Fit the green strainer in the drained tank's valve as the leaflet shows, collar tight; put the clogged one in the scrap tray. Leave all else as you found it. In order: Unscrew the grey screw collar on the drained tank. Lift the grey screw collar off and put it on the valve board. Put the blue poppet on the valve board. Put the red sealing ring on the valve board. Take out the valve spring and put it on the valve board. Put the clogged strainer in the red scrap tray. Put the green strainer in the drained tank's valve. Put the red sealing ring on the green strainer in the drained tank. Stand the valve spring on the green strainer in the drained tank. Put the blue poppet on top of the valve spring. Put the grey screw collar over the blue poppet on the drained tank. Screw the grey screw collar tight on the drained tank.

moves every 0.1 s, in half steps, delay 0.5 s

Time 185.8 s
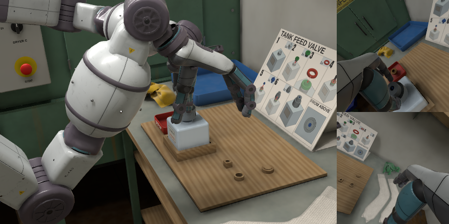C526 R513605461500600499598500517119t521487652i530630654m506630655e421640448 L503642560501600500517500401031t521478653i522407654m509446592e415578599

Lt500496500
Lt500496500i501504500
Lt500496500i501504500
hold
Lt500496500i500503500
Lt500496500i500503500
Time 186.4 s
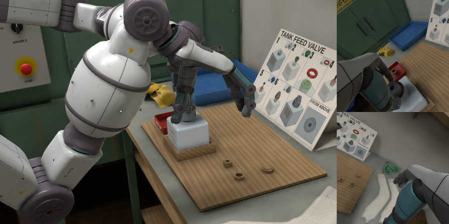C526 R513605461500600499598500517119t521487652i530630654m506630655e421640448 L503642560500600500517500401029t522476653i522408654m509446592e415578599

Lt500501500
Li500503500
Li500503500
Lt500498500i500499500
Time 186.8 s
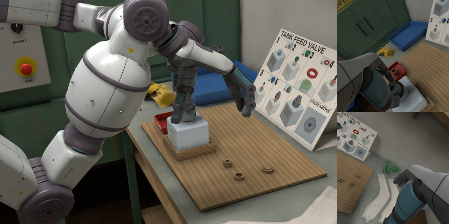C526 R513605461500600499598500517119t521487652i530630654m506630655e421640448 L503642560500600500517500401022t522471653i523413654m509446592e415578599

Lt500492499i500504499m500500499
Lt501486498i501510498m500501496
L500500500500506500500t501486497i502513497
L502500500500526500500t501486497i502513497m500500496
L502500502498550500500m500500496e467472524
